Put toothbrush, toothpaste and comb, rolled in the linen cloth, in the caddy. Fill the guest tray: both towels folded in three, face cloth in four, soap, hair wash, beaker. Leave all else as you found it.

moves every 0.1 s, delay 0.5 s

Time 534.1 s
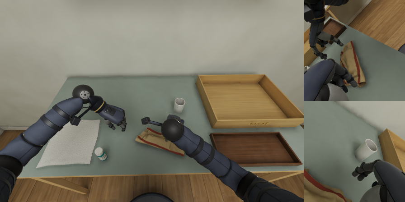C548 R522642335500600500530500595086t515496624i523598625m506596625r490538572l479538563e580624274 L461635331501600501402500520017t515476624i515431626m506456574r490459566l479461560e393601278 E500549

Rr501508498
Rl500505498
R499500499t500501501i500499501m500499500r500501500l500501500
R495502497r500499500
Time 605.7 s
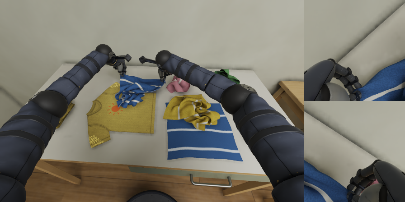C548 R515618404501600500521500598000t518543622i523558625m505555624r490543556l478542551e567570322 L455618415500600500485500401000t516456622i523441625m506443623r490457556l478458551e422573316 E500549

R499476495 L500475490499499500500
R500474495500498500500 L500474490500499500500
R500472493499497500500 L500473490500499500500
R500471492499497500500 L500472489
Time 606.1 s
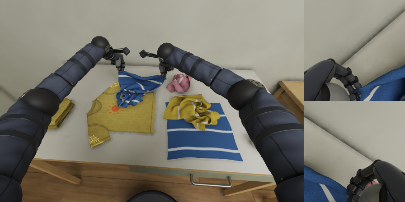C548 R516609403500600500518500598000t518543622i523558625m505555624r490543556l478542551e570566323 L454608412500600501487501401000t516456622i523441625m506443623r490457556l478458551e418571315 E500549

R500469492500498500500 L499470489500499500500
R499468491500498500500e504483501 L499470489500499500500
R498467491500498500500e503481501 L499470489499499500500
R499466490500498500500 L499469488499499500500
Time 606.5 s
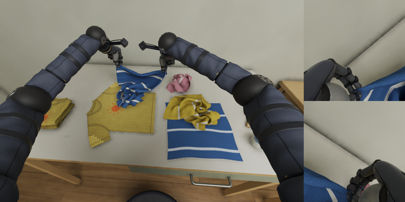C548 R516598400500600500515500599000t518543622i523558625m505555624r490543556l478542551e573562323 L454597408500600500489500401000t516456622i523441625m506443623r490457556l478458551e414568314 E500549

R500469491500498500500 L499472489500499500500
R500473492500498500500 L499475490500499500500
R500480494 L499482492e496488500
R500485496 L499487494
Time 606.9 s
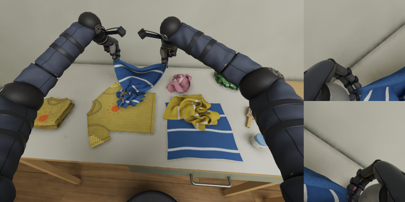C548 R515585397500600500511500599000t518543622i523558625m505555624r490543556l478542551e575555323 L454584403500600500490500400000t516456622i523441625m506443623r490457556l478458551e411563314 E500549

R500492498499499500500 L500494497
hold
hold
R500501500
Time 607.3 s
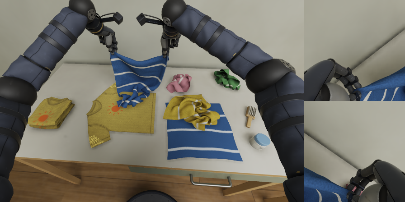C548 R515573393500600500509500600000t518543622i523558625m505555624r490543556l478542551e575550323 L453574399500600500491500400000t516456622i523441625m506443623r490457556l478458551e409558314 E500549

hold
hold
hold
hold
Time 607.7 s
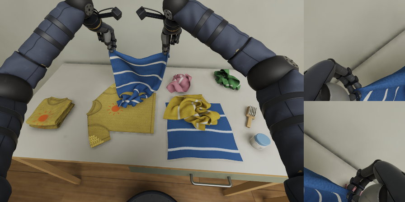C548 R515571393500600500508500600000t518543622i523558625m505555624r490543556l478542551e575549323 L453572398500600500491500400000t516456622i523441625m506443623r490457556l478458551e409557314 E500549

hold
hold
hold
hold
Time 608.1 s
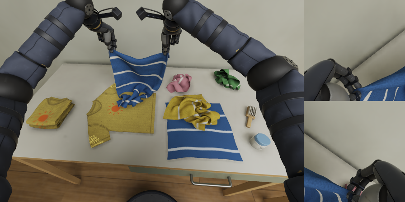C548 R515571393500600500508500600000t518543622i523558625m505555624r490543556l478542551e575549323 L454572398500600500491500400000t516456622i523441625m506443623r490457556l478458551e409557314 E500549

hold
hold
hold
hold
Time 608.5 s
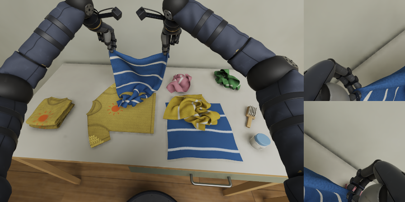C548 R515571393500600500508500600000t518543622i523558625m505555624r490543556l478542551e575549323 L454572398500600500491500400000t516456622i523441625m506443623r490457556l478458551e409557314 E500549

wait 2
R500498497 L499498497500499500500
R500497494 L499496493
R500495490501499500500 L498494488500499500500
R501494487 L497493485500499500500
R501493485500499500500 L496491482
R500492483499498500500 L495491480500499500500
R500491482e509496497 L495491480500498500500
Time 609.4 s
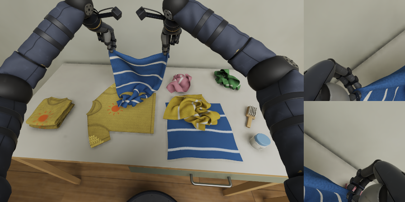C548 R515571391500600500508500600000t518543622i523558625m505555624r490543556l478542551e576549323 L453571397500600500492500400000t516456622i523441625m506443623r490457556l478458551e408557313 E500549

R501491482500498500500e510494497 L495492481499498500500
R501492484 L496493482
R500493486 L498494484500499500500
R500496490499499500500 L498495488
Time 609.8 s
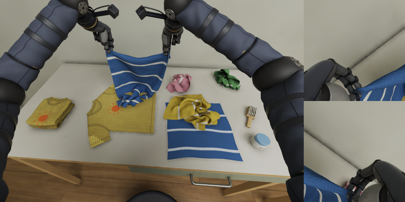C548 R515568385500600500506500600000t518543622i523558625m505555624r490543556l478542551e579549322 L452568389500600501494501400000t516456622i523441625m506443623r490457556l478458551e403557311 E500549

R499497494 L499496492499499500500
R500498497 L499498496
hold
hold
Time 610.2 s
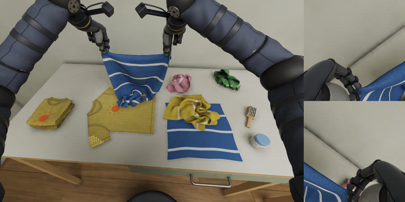C548 R516565379500600500504500600000t518543622i523558625m505555624r490543556l478542551e582547322 L450566382500600500496500400000t516456622i523441625m506443623r490457556l478458551e400557309 E500549

hold
hold
R500498499 L500498500
R500494499e500494500 L500493500e500494500
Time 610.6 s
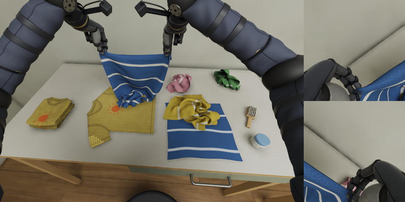C548 R516564377500600500503500600000t518543622i523558625m505555624r490543556l478542551e583547321 L450564379500600500497500400000t516456622i523441625m506443623r490457556l478458551e398557307 E500549

R500488500e500488500 L500488499e499489499
R500484500e500483500 L500484499e499484499
R500481499e500480500 L500481499e499480499
R500476499e500477500 L500476500e500477500
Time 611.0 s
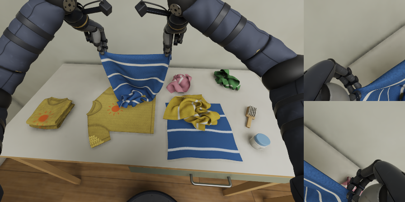C548 R516564377500600500503500600000t518543622i523558625m505555624r490543556l478542551e583547321 L450564379500600500497500400000t516456622i523441625m506443623r490457556l478458551e398557307 E500549

R500472500e500474500 L500472500e500474500
R500471500e499474500 L500471500e501474501
R500475499e499477500 L500475499e500477500
R500480499e500480500 L500480499e500480500
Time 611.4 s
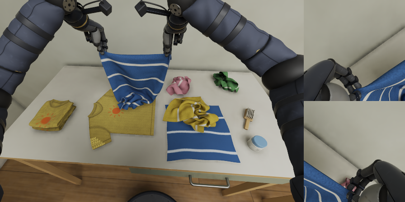C548 R516564377500600500503500600000t518543622i523558625m505555624r490543556l478542551e583547321 L450564379500600500497500400000t516456622i523441625m506443623r490457556l478458551e398557307 E500549

R500480500e501480500 L500481500e499480499
R501477501e500478500 L500477500e500478500
R501478500e500479500 L500478500e500479500
R500480499e500480500 L501480499e500481500
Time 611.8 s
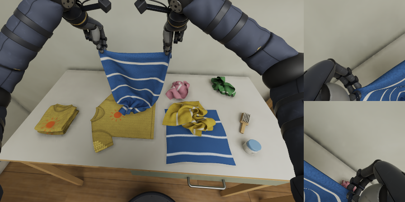C548 R516562377500600500503500600000t518543622i523558625m505555624r490543556l478542551e582546321 L450562379500600500497500400000t516456622i523441625m506443623r490457556l478458551e398555308 E500549

R500481499e500481500 L500481499e500481500
R500481500e500481500 L500481500e499482499
R500481500e500481500 L500481500e499481499
R500480500e500480500 L500480500e500479500
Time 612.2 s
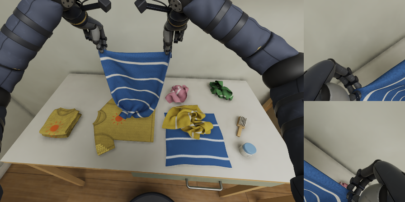C548 R516562377500600500503500600000t518543622i523558625m505555624r490543556l478542551e583546321 L450562379500600500497500400000t516456622i523441625m506443623r490457556l478458551e399555308 E500549

R500479500e500479500 L500478500e500479500
R500480499e500480500 L500479500e500480500
R500480499e500480500 L500480499e500481500
R500480500e500480500 L500480499e499481499
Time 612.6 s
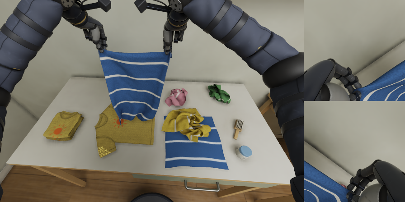C548 R516562377500600500503500600000t518543622i523558625m505555624r490543556l478542551e583546321 L450562379500600500497500400000t516456622i523441625m506443623r490457556l478458551e399556308 E500549

R500479500e500479500 L500479500e499479499
R500478500e500478500 L500478500e500478500
R500478499e500478500 L500478500e500479500
R501479499e501480500 L500479500e499480500
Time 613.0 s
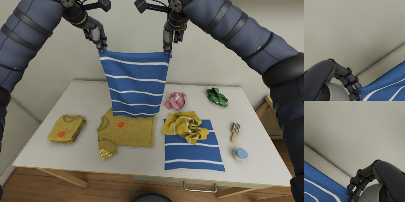C548 R516562377500600500503500600000t518543622i523558625m505555624r490543556l478542551e582546321 L450562379500600500497500400000t516456622i523441625m506443623r490457556l478458551e399555308 E500549

R501482500e501482500 L500482499e499482499
R500483500e501482500 L500484499e499483499
R500486500e501483500 L500486500e498484498
R500491500e501489500 L500490500e500488500
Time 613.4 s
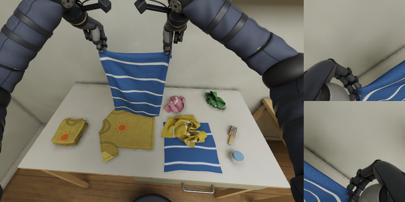C548 R516562377500600500503500600000t518543622i523558625m505555624r490543556l478542551e582546321 L450562379500600500497500400000t516456622i523441625m506443623r490457556l478458551e399556308 E500549

R500495500 L500495500e500495500
hold
R500499500
hold
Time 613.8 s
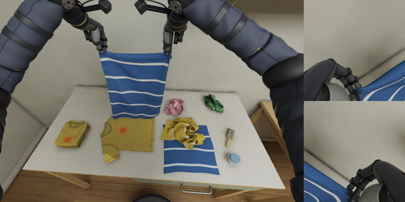C548 R516563377500600500503500600000t518543622i523558625m505555624r490543556l478542551e583547321 L450564379500600500497500400000t516456622i523441625m506443623r490457556l478458551e398557308 E500549

hold
hold
hold
hold
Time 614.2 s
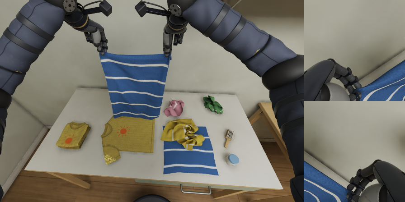C548 R516564377500600500503500600000t518543622i523558625m505555624r490543556l478542551e583547321 L450564379500600500497500400000t516456622i523441625m506443623r490457556l478458551e398557307 E500549

hold
hold
hold
hold
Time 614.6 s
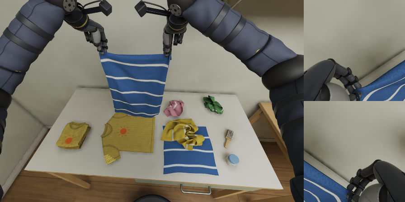C548 R516564377500600500503500600000t518543622i523558625m505555624r490543556l478542551e583547321 L450564379500600500497500400000t516456622i523441625m506443623r490457556l478458551e398557307 E500549

hold
hold
hold
hold
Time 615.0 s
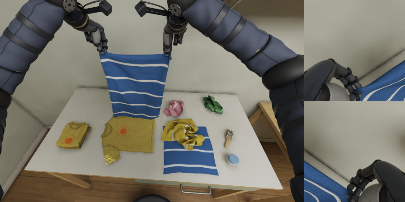C548 R516564377500600500503500600000t518543622i523558625m505555624r490543556l478542551e583547321 L450564379500600500497500400000t516456622i523441625m506443623r490457556l478458551e398557307 E500549

hold
hold
hold
hold
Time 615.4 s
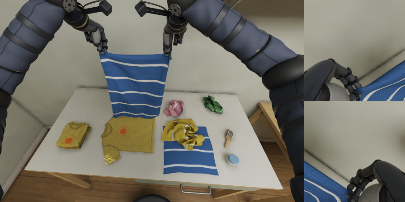C548 R516564377500600500503500600000t518543622i523558625m505555624r490543556l478542551e583547321 L450564379500600500497500400000t516456622i523441625m506443623r490457556l478458551e398557307 E500549

hold
hold
hold
hold
